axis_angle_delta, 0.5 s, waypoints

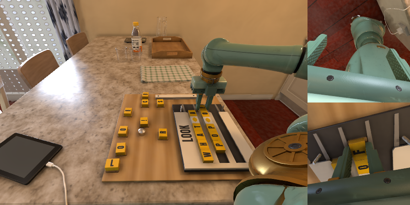R 349 -528 47, 1 0 -100, -70 -71 -1, 26. L 320 189 315, 0 0 -100, 0 -100 0, 110. Base. Head -45 36. Camera 154 -62 406, 57 -57 -59, -71 -71 0

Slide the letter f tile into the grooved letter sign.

right position: -2.4 2.4 -0.1; rotation: 0.40 0.92 0.02 0.2; gripper: 0.0
left position: 0.1 0.0 0.0; rotation: -0.70 -0.65 0.28 0.1
base: 0.0 0.0 0.0
